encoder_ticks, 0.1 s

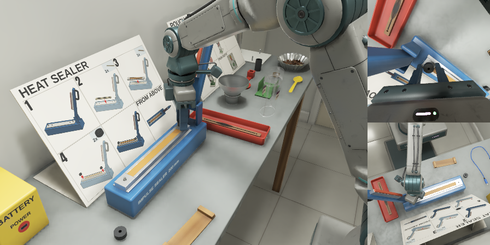R joints -1 27 -21 95 11 60 113, 561 -135 95, 0 0 -100, -68 73 0, 34. Torso joints 405. Camera 204 443 544, 43 -71 -55, -85 -52 0
2039,2352,1805,3128,2173,2734,3335,34,405

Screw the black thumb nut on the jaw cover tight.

2077,2345,1859,3128,2144,2732,3109,41,405
